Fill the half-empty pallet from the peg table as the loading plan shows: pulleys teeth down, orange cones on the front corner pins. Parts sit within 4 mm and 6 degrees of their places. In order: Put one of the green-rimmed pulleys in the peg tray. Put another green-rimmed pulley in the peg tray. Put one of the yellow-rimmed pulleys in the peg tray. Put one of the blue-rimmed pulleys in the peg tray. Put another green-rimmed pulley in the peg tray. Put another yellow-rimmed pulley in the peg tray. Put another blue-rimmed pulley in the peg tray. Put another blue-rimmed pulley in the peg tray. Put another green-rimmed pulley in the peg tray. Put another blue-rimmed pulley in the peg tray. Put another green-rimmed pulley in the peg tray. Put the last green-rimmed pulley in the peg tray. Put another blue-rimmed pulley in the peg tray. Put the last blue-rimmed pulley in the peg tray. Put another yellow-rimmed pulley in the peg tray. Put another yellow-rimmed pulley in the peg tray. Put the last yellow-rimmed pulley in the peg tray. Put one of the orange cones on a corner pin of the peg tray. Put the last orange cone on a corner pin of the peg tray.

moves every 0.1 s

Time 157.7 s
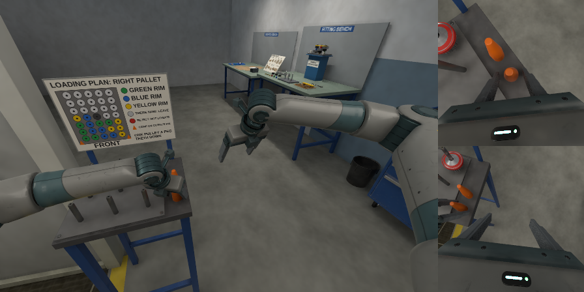C532 R519599390481589542591500541109e614546338 L462638376509588546598500480064e384570300

R500499499500500500460 L499499499501500500460
R500499498500500500467 L499499499500500500460
L500499499500500500490
L500490499500500500490
R499499499 L500474499500500500490
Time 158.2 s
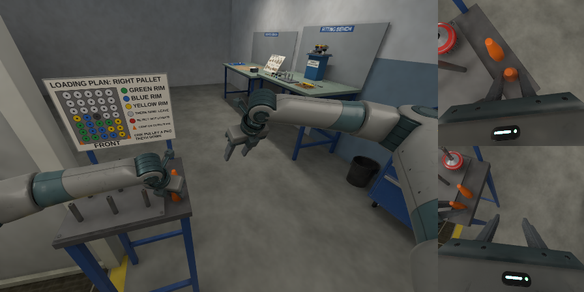C532 R519599390481589542591500541064e614546338 L462637376509588546598500480037e384570300

L500458499
L500449498e499470502
R493499499e498500502 L499446498e499468501
R480500500 L499446499e499468501
R464502501 L498448498e498470499
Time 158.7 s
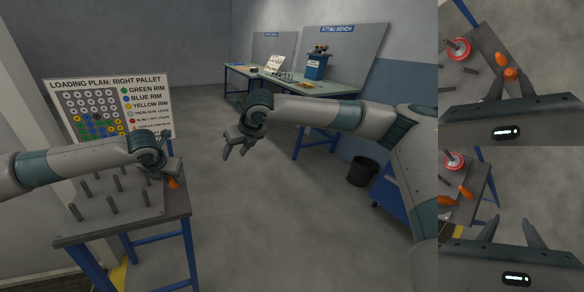C532 R516599390481588542591500541064e612546339 L462618376509588546598500480037e383560301

R447504503 L496451496e498471498
R437506503 L488459488
R431507504 L475468475
R430506504 L463476463500501500500
R429507503 L455482455
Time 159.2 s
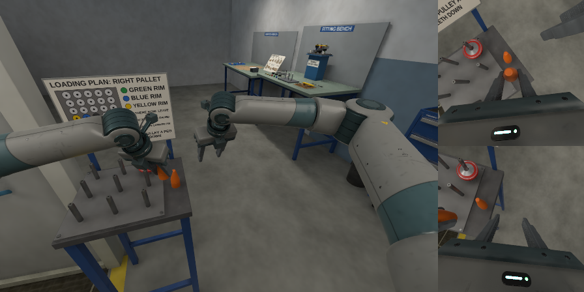C532 R491602392481589542591500541064e590545348 L454603369509588546598500480037e377550295

R429508503 L452488452
R429511503e431506511 L452492451e454498451
R432515504 L452494452e455500448
R435521504502499501500 L452495452e458498445
R446526503 L452496451
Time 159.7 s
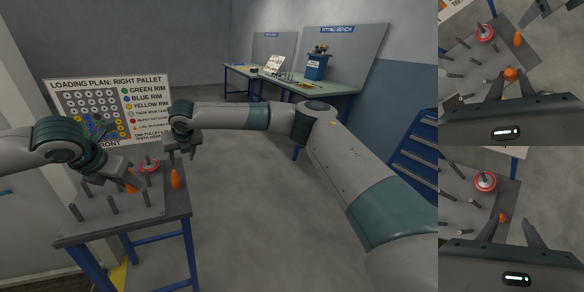C532 R464608394481589542591500541064e564548353 L435601350510588546598500480037e359549276

R463529501 L453497452
R480536501 L457497456
R493548500 L463497461
R500557500e496535500 L474498471
R501557499e497535499 L485498483
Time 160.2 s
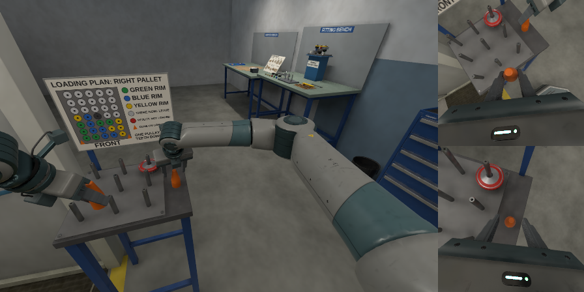C532 R457626395481588543591500541064e554558353 L420600335510588546598500479037e347550254

R501548499e495527499
R501536499
R501522499
R502510499500500500500
hold
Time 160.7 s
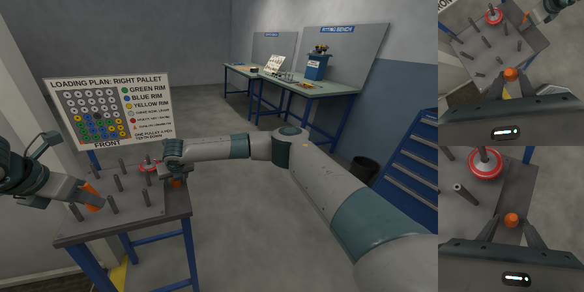C532 R457638394481588543591500542064e554565353 L419600334509588546598500480037e346550251

hold
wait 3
R502499500 L503499500
hold
hold
R502499500
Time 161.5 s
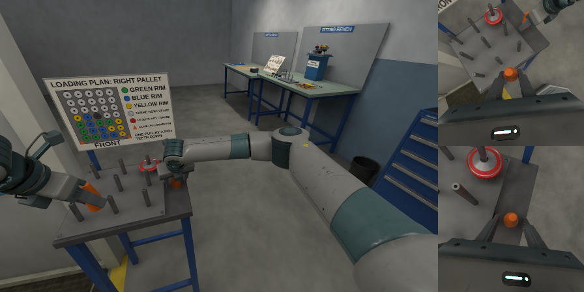C532 R457638395481588543591500542064e554566353 L419600334509588546598500480037e346550252

hold
hold
R501499499500500500460
R501499499500500500460
R501499499500500500460
R501499499500500500463
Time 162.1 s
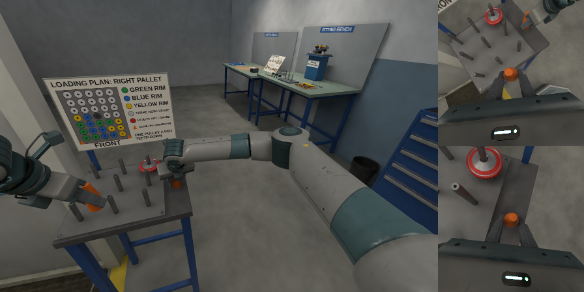C532 R457638395481588543591500542037e554566353 L419600334509588546598500480037e346550252

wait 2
R501490499
R501474499
R501458499
R502449499
R502446499e502469500
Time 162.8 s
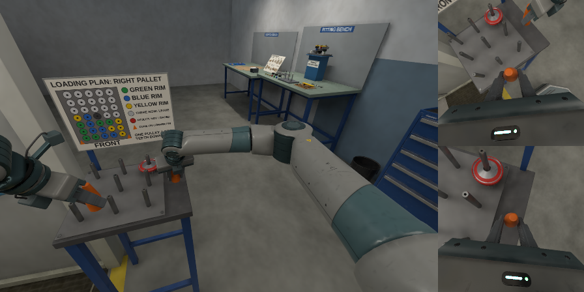C532 R457628395481588543591500542037e555560353 L419600334510588546598500480037e346550251

R502445499
R503447500
R505451501
R507461502500496500500
R509473502500488500500
